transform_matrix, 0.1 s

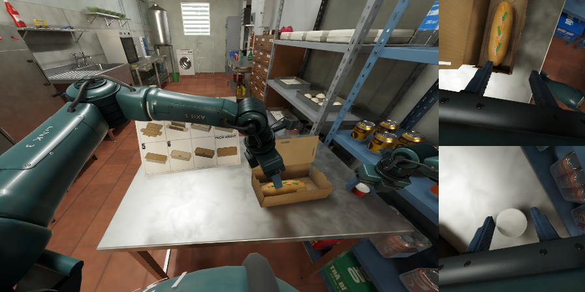R 555 -420 843, 25 -2 -97, -9 -100 0, 60. L 426 -68 975, 15 -40 -91, -93 -37 1, 62. Base. Camera 114 19 1296, 78 17 -60, 21 -98 0
right matrix: 0.964 -0.094 0.249 0.555 -0.091 -0.996 -0.024 -0.420 0.250 0.001 -0.968 0.843; gripper: 0.060
left matrix: 0.341 -0.927 0.154 0.426 -0.839 -0.374 -0.396 -0.068 0.425 0.006 -0.905 0.975; gripper: 0.062
base: 0.000 0.000 0.000

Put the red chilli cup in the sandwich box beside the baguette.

right gripper: 0.057
